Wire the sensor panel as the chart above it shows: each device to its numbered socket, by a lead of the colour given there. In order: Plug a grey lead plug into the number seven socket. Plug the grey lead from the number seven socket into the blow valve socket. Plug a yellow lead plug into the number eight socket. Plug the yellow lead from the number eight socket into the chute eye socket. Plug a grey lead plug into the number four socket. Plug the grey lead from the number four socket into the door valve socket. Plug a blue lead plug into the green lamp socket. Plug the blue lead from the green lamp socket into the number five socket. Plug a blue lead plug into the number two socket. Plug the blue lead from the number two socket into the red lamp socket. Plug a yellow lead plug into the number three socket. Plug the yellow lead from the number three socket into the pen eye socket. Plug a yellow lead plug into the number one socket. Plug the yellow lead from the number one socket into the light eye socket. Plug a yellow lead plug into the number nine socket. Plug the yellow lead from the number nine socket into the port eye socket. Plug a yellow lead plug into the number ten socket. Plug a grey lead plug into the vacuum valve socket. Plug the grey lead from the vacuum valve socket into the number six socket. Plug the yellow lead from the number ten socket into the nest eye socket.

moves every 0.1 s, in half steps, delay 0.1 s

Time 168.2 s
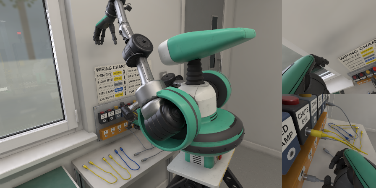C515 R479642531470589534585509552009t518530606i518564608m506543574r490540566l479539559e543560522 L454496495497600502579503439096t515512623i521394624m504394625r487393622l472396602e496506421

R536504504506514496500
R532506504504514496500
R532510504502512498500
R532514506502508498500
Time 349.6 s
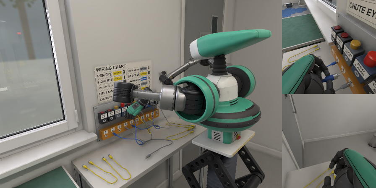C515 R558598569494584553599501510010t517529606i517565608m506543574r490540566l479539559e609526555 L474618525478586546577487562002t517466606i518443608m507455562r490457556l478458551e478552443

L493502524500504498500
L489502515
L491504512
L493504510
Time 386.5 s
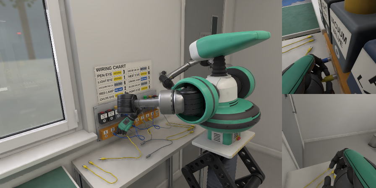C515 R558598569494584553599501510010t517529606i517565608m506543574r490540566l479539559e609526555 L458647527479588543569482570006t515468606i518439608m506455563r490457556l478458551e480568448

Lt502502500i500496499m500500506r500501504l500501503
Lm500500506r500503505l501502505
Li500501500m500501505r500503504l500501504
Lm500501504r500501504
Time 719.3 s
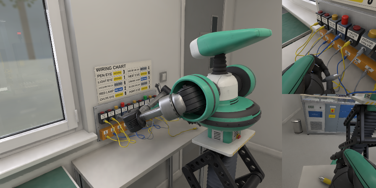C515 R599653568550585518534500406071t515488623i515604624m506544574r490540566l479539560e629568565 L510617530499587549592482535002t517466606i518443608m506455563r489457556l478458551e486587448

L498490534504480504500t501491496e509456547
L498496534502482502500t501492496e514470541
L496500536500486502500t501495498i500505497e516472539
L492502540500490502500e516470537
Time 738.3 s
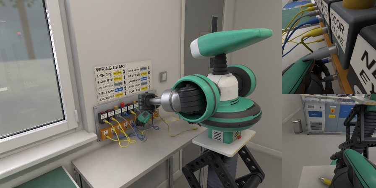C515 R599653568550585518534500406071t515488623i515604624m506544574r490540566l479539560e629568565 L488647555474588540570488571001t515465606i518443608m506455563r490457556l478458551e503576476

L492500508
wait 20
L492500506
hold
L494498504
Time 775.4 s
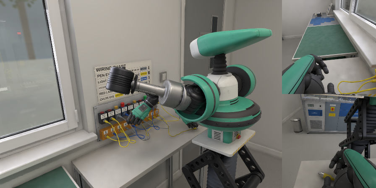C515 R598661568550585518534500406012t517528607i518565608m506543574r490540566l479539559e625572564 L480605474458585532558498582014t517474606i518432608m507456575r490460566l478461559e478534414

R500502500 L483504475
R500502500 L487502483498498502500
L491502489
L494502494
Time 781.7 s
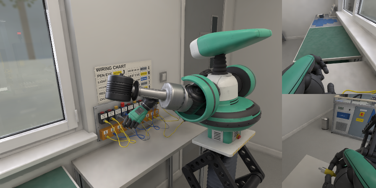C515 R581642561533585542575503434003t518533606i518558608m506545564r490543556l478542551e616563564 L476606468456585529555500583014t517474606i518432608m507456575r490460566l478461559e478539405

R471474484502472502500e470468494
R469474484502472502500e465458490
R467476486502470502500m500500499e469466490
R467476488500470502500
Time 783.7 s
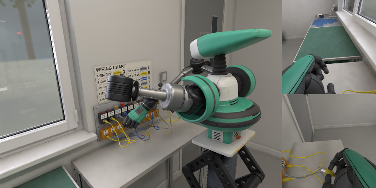C515 R540617547471584546594515531003t518533606i518558608m506545563r490543556l478542551e594539553 L476606468456585529555500583014t517474606i518432608m507456575r490460566l478461559e478539405

R464490498500474504500
R464492500500478504500
R462494504500482502500e492508498
R458496506500484500500
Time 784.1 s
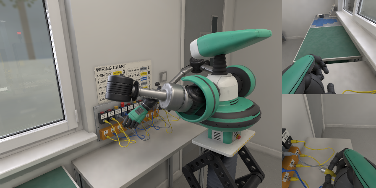C515 R532615546461583540587518547003t518533606i518558608m506545563r490543556l478542551e593537552 L476606468456585529555500583014t517474606i518432608m507456575r490460566l478461559e478539405

R456496508500486500500
R454498507502488500500
R453498509502488500500
R455496511500486500500
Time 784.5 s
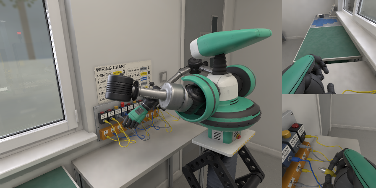C515 R522615548458583537582517555003t517533606i518558608m506545563r490543556l478542551e589539550 L476606468456585529555500583014t517474606i518432608m507456575r490460566l478461559e478538405

R455496513500486500500t501505497i501495498m500501499r500500499
R457496518500488500500
R461498520500488500500
R467502524498488498500t501505497i501494497
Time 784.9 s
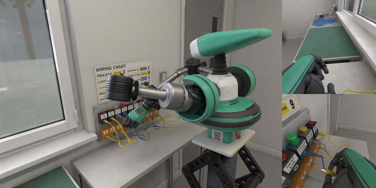C515 R512614551455583532576516563003t518534606i518558608m506545562r490543556l478542551e586540547 L476606468456585529555500583014t517474606i518432608m507456575r490460566l478461559e478538405

R470508526496492496500t501506497
R477516525492494494500
R481520523492496494500i501493497
R485516521494498496500
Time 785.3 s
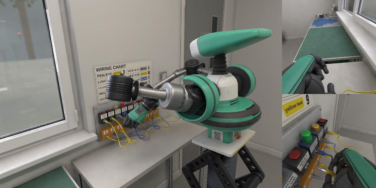C515 R506617556457586526573516567002t518534606i518558608m506546562r490543556l478542551e584543546 L476606468456585529555500583014t517474606i518432608m507456575r490460566l478461559e478538405

R487510517
R489504511
R492502508
R496500504
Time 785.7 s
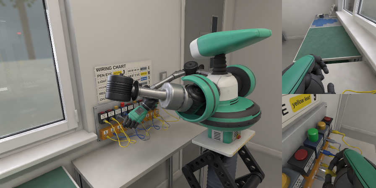C515 R503619559458588524573516567002t518534606i518557608m506546562r490543556l478542551e582545545 L476606468456585529555500583014t517474606i518432608m507456575r490460566l478461559e478538405

hold
R500500500
hold
Rt500505498i501494497
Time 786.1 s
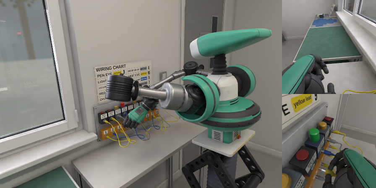C515 R503619560458587525573516567002t518534606i518557608m506546562r490543556l478542551e582546545 L476606468456585529555500583014t517474606i518432608m507456575r490460566l478461559e478538405

Rt500503499i501496498
Rm500499501
hold
Rr500500501
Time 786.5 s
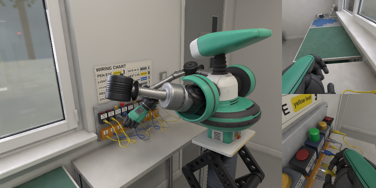C515 R503619560458587525573516567002t517534606i519558608m506545563r490543556l478542551e582546545 L476606468456585529555500583014t517474606i518432608m507456575r490460566l478461559e478538405

hold
hold
hold
hold
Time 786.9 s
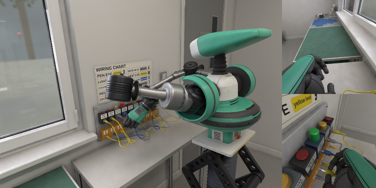C515 R503619560458587525573516567002t517534606i519558608m506545563r490543557l478542551e582546545 L476606468456585529555500583014t517474606i518432608m507456575r490460566l478461559e478538405

hold
hold
hold
hold
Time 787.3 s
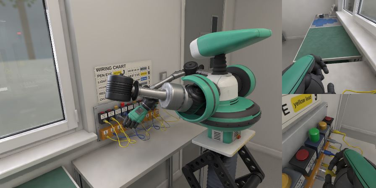C515 R503619560458587525573516567002t517534606i519557608m506545563r490543557l478542551e582546545 L476606468456585529555500583014t517474606i518432608m507456575r490460566l478461559e478538405

hold
hold
hold
hold
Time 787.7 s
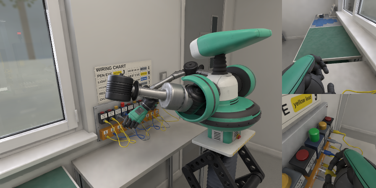C515 R503619560458587525573516567002t517534606i519557608m506545563r490543557l478542551e582546545 L476606468456585529555500583014t517474606i518432608m507456575r490460566l478461559e478538405

hold
hold
hold
hold
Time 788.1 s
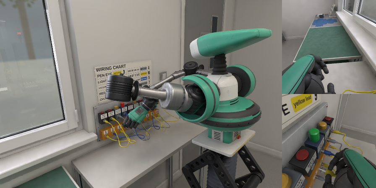C515 R503619560458587525573516567002t517534606i519557608m506545563r490543557l478542551e582546545 L476606468456585529555500583014t517474606i518432608m507456575r490460566l478461559e478538405

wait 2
R500498500498500498500
hold
R500500500
R500502500498502498500
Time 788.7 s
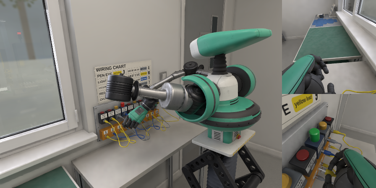C515 R503619560459588524573516567002t517534606i519557608m506545563r490543557l478542551e581546545 L476606468456585529555500583014t517474606i518432608m507456575r490460566l478461559e478538405

hold
R500500500496500498500
R500500500496500498500
R500500502496502496500
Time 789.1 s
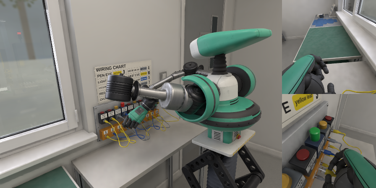C515 R503619560460589522574516566002t517534606i519557608m506545563r490543557l478542551e581546545 L476606468456585529555500583014t517474606i518432608m507456575r490460566l478461559e478538405

R500500502496502496500
hold
R500500502496500498500
R498500502496502496500t502503498
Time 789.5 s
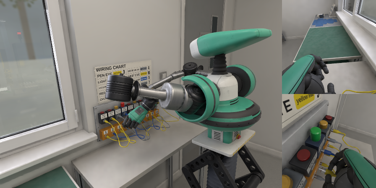C515 R503620560463590521575516565002t517534606i519557608m506545563r490543557l478542551e580547544 L476606468456585529555500583014t517474606i518432608m507456575r490460566l478461559e478538405

R498500502496502496500
R498502500496500496500
R498500502496500498500
R496500502496502498500
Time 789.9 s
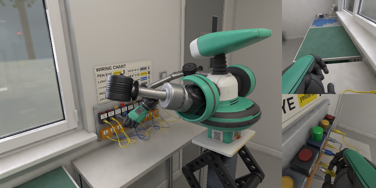C515 R502620560466592518576516564002t519534606i519557608m506545563r490543557l478542551e579548543 L476606468456585529555500583014t517474606i518432608m507456575r490460566l478461559e478538405

R496500502496502498500
R498500502496500496500
hold
R498500502498502498500
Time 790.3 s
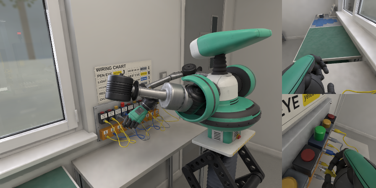C515 R502620561468593516576516563002t519534606i519557608m506545563r490543557l478542551e578549542 L476606468456585529555500583014t517474606i518432608m507456575r490460566l478461559e478538405

R498500504496502498500
R498498504e498516502
R498498502498500498500e500518502
R498500504
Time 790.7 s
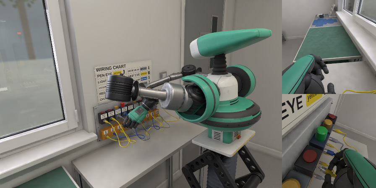C515 R501620561469594514577516562002t519534606i519557608m506545563r490543557l478542551e578551542 L476606467456585529555500583014t517474606i518432608m507456575r490460566l478461559e478539405

hold
R498500504
R498498504e498510500
R498498504e500514502
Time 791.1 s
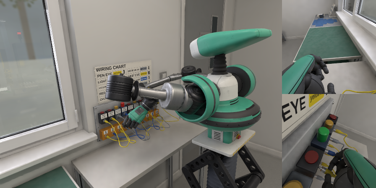C515 R501620562470594514577516562002t519534606i519557608m506545563r490543557l478542551e577552542 L476606467456585529555500583014t517474606i518432608m507456575r490460566l478461559e478538405

R498500504e500512500
R498502504t500503499i501495497e498508500
R496498504r500500499
R500500500t500504498
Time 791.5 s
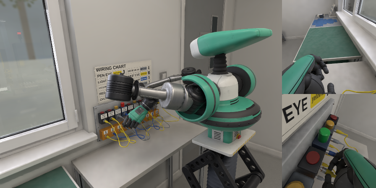C515 R500620563470594514577516562002t518534606i519557608m506545563r490543557l478542551e577554542 L476606467456585529555500583014t517474606i518432608m507456575r490460566l478461559e478538405

Ri501494497
hold
Rm500501499
hold
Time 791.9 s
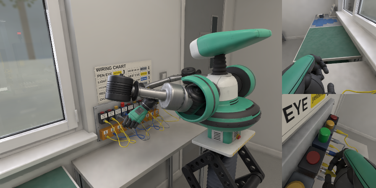C515 R500620563470594514577516562002t518534606i519557608m506545563r490543556l478542551e577554542 L476606468456585529555500583014t517474606i518432608m507456575r490460566l478461559e478539405

hold
Rt500503499i500496497
R502498500m500499501
R502496500
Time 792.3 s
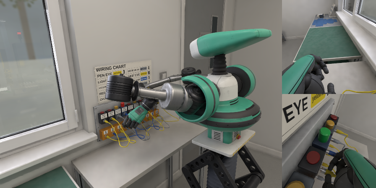C515 R500620563470594514577516562003t518534606i518557608m506546562r490543556l478542551e577554542 L476606468456585529555500583014t517474606i518432608m507456575r490460566l478461559e478539405

R500496500r500500501
R498496502
R498496502
R500496500
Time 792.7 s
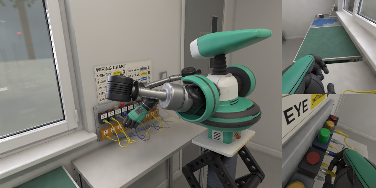C515 R500620563470594514577516562002t517534607i518558608m506545563r490543557l478542551e577554542 L476606467456585529555500583014t517474606i518432608m507456575r490460566l478461559e478539405

R500496500m500500501l500500501
R498496502
hold
Rt501503498
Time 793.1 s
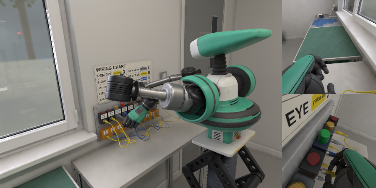C515 R500619563470594514577516562002t517534607i518558608m506544564r490543557l478542552e577554542 L476606468456585529555500583014t517474606i518432608m507456575r490460566l478461559e478539405

Re500508500
Ri501496498
Rt501502499
R500500500t501503499i501495498
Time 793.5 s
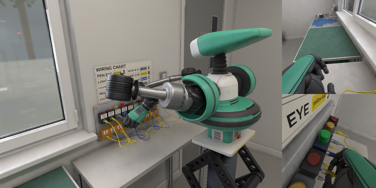C515 R500619563470594514577516562002t518534606i518558608m506544564r490543557l478542552e577555542 L476606467456585529555500583014t517474606i518432608m507456575r490460566l478461559e478538405

Rt501502499i501496498
Rt501503499
Rt501504498i501495497
R498498504t501505498i501494497m500500499r500500499l501500499
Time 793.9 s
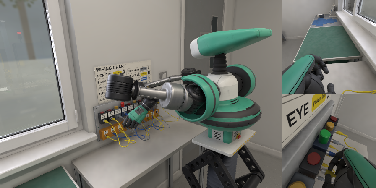C515 R500619563470594514577516562002t518534606i519557608m506545564r490543557l478542552e577555542 L476606467456585529555500583014t517474606i518432608m507456575r490460566l478461559e478538405

hold
R498500504e498508498
R498500504t501506497i501493496e500514500
R498500506t501507497r499501499e500512500
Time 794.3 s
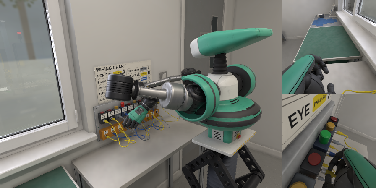C515 R500619563470594514577516562002t518534606i519557608m506545563r490542556l479542551e577555542 L476606467456585529555500583014t517474606i518432608m507456575r490460566l478461559e478538405

Rt501508496i501492495
Ri502491495
Ri502491495m500501499
Rt502508496
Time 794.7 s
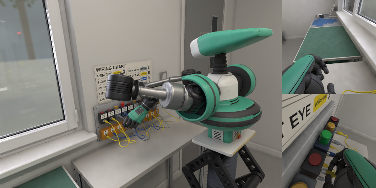C515 R499619563470594514577516562002t517534606i519557608m506545563r490543556l478542551e577557542 L476606467456585529555500583014t517474606i518432608m507456575r490460566l478461559e478538405

hold
Rt502511494i501489493m500500501
R498500504t504518490i503483488r500500501
R498500504t504521487i505480486e498510498
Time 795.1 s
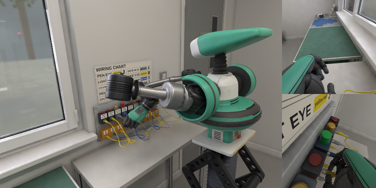C515 R499619564470594514577516562002t517534606i518557608m506545563r490543556l478542551e577557542 L476606467456585529555500583014t517474606i518432608m507456575r490460566l478461559e478538405

R498500506t504522486i505479485r501500500e498514498
R497500510t504523486m500500499r500500499e498512498
R495500510
R495500510
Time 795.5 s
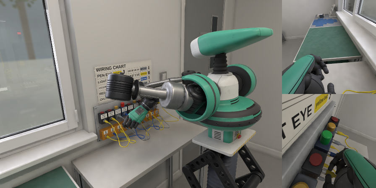C515 R499619564470594514577516562002t517534607i518557608m506545563r490543556l479542551e577559541 L476606467456585529555500583014t517474606i518432608m507456575r490460566l478461559e478538406

R495500510
hold
R493500510
R493500512
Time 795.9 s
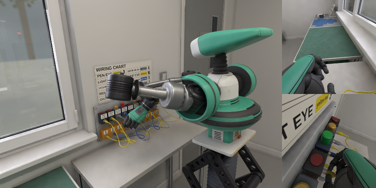C515 R499619564470594514577516562001t517535607i518557608m506545562r490543556l479542551e577559541 L476606467456585529555500583014t517474606i518432608m507456575r490460566l478461559e478538406

hold
R493500512
hold
R491500512
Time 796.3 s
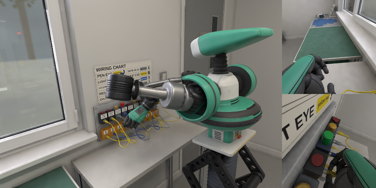C515 R498619564470594514577516562001t516535606i518557608m506545562r490543556l479542551e576559541 L476606467456585529555500583014t517474606i518432608m507456575r490460566l478461559e478538406

R491500512
R493500512
hold
hold
hold
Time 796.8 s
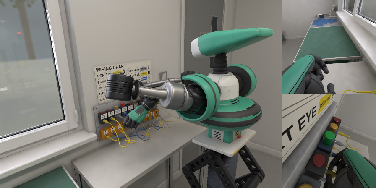C515 R498619565470594514577516562001t516535606i518557608m506545562r490543556l479542551e576559540 L476606467456585529555500583014t517474606i518432608m507456575r490460566l478461559e478538406

R498498508
R498498506
R500498504
R500498502
R502500502
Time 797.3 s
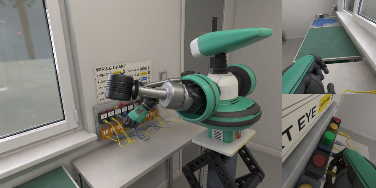C515 R498619565470594514577516562001t516535606i518557608m506545562r490543556l479542551e576559541 L476606467456585529555500583014t517474606i518432608m507456575r490460566l478461559e478538406

hold
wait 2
R502498502t505518489i504482487
R502498500t505515491i504484489
R502498500500502500500t505513493i503486491
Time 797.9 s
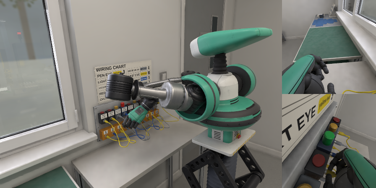C515 R498619565470594514577516562001t517535606i519557608m506545562r490543556l479542551e576559541 L476606467456585529555500583014t517474606i518432608m507456575r490460566l478461559e478538406

R504498498t504512494i503487492
Rt504511494i503489492
R504498498t503511495i502490493
Rt503510495
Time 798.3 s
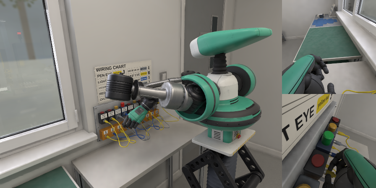C515 R498619565470594514577516561002t518534607i518556608m506545562r490543556l479542551e577559541 L476606468456585529555500583014t517474606i518432608m507456575r490460566l478461559e478538406

R504498498i502491494
hold
Rt502510495
hold
Rt501505498i501495497
Rt500501500i500499500
Rt500499500i500501500
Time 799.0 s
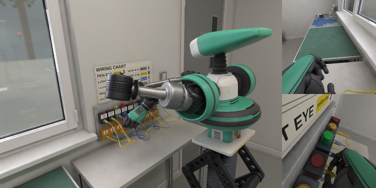C515 R499619564470594514577515561002t519533607i519556608m506545562r490543556l479542551e577559541 L476606468456585529555500583014t517474606i518432608m507456575r490460566l478461559e478538406

Rt500498500i500502500
Rt500498499i500503499
Rt500497500
Rt500495500i499507499m500499504r500498503l500500502
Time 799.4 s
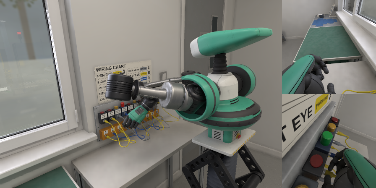C515 R499619564470594514578516561006t519531607i518559608m506545562r490543556l479542551e577559541 L476606468456585529555500583014t517474606i518432608m507456575r490460566l478461559e478538406

Rt499498500i499506500m500498507r500497504l500499503
Rm500499508r500498506l501497504
Rm500500507l501498505
Rm500500505l500500503
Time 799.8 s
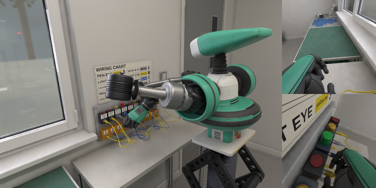C515 R499619564470594514578516561011t518528607i517565608m506544570r490540561l479540555e577559541 L476606468456585529555500583014t517474606i518432608m507456575r490460566l478461559e478538406

Rr500500502l500500503
Rr500500502
Rm500500501r500500502l500499502
Rr500500502
R500496500r500500502l500500501
R500492498
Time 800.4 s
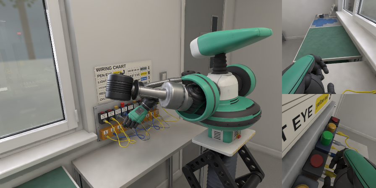C515 R499619564470594514578516561011t518529607i517565608m506543574r490540565l478539559e577559541 L476606468456585529555500583014t517474606i518432608m507456575r490460566l478461559e478538406

R502486498
R502482498
R504478496
R506476496
